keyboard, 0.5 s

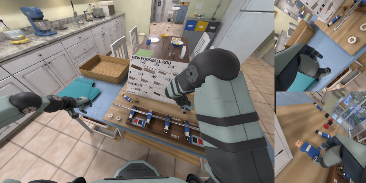R 317 528 341, 8 97 24, 96 0 -30, 8, tips 12 25 104, 14 55 105, 5 36 54, -8 34 49. L -294 477 297, 0 100 -1, -33 -1 -95, 21, tips 12 -16 104, 12 -63 105, 5 -37 63, -9 -34 55. Base. Camera 1413, 0 74 68, 100 0 0

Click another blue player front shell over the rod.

R> a99 r32 s94 e1 x8 middle 0 1 -1 ring 0 1 -2
